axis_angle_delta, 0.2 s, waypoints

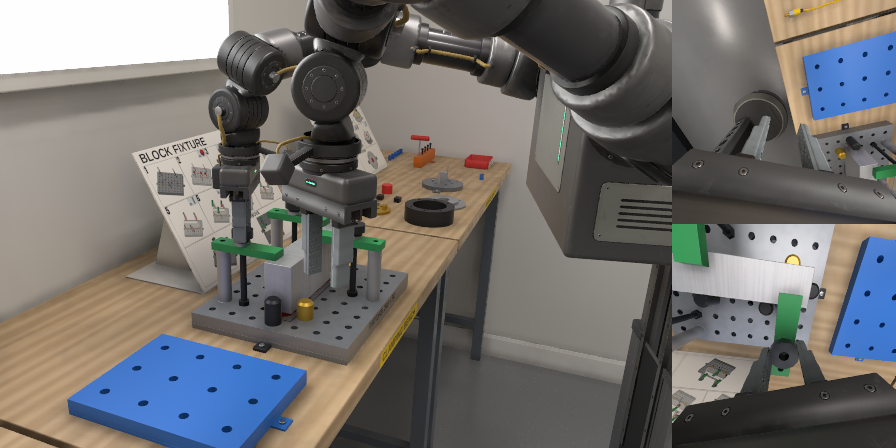R 609 -50 168, 0 0 -100, -12 99 0, 35. L 410 260 241, 0 0 -100, 76 -65 0, 39. Base. Camera 302 903 514, 14 -94 -32, -99 -16 3

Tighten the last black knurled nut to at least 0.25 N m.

right position: 0.0 0.0 0.0; rotation: -0.13 -0.08 -0.99 0.1; gripper: 2.5
left position: 0.0 0.0 0.0
base: 0.0 0.0 0.0
